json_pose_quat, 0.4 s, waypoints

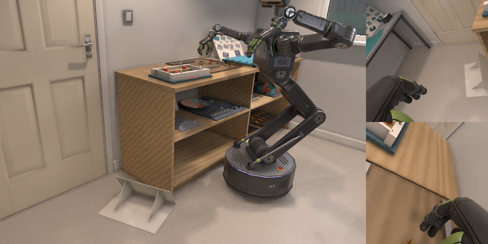R 365 -533 924, 3 -8 -100, 95 32 0, 38, tips 15 21 124, 24 74 125, 7 73 125, -10 40 66, -21 39 59. L 281 431 1058, 0 0 -100, -100 0 0, 96, tips 15 12 123, 21 -106 124, 4 -106 125, -13 -107 122, -28 -104 102. Base. Camera 840 1793 1254, -13 -92 -37, -99 12 3
{"right": {"position": [0.365, -0.533, 0.924], "rotation": [0.034, 0.582, 0.812, -0.023], "gripper": 0.038, "thumb": [0.015, 0.021, 0.124], "index": [0.024, 0.074, 0.125], "middle": [0.007, 0.073, 0.125], "ring": [-0.010, 0.040, 0.066], "little": [-0.021, 0.039, 0.059]}, "left": {"position": [0.281, 0.431, 1.058], "rotation": [0.002, -0.707, 0.708, 0.002], "gripper": 0.096, "thumb": [0.015, 0.012, 0.123], "index": [0.021, -0.106, 0.124], "middle": [0.004, -0.106, 0.125], "ring": [-0.013, -0.107, 0.122], "little": [-0.028, -0.104, 0.102]}, "base": [0.000, 0.000, 0.000]}

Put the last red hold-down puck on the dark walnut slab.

{"right": {"position": [0.287, -0.659, 0.911], "rotation": [0.010, 0.623, 0.782, -0.012]}}
